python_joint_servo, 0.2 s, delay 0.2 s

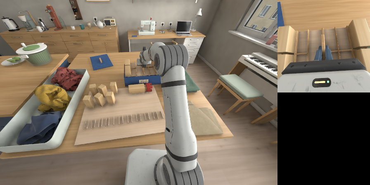R joints -13 38 81 -14 17 16, 817 158 991, 70 9 -71, 15 -99 3, 10. Torso joints 432. Base. Head 3 46. Camera 6 154 1465, 70 3 -72, 5 -100 0
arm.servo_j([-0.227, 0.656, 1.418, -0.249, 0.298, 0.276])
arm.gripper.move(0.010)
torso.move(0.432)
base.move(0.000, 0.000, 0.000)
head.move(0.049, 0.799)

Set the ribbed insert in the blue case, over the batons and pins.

arm.servo_j([-0.222, 0.646, 1.456, -0.194, 0.274, 0.240])
arm.gripper.move(0.000)
head.move(0.048, 0.799)
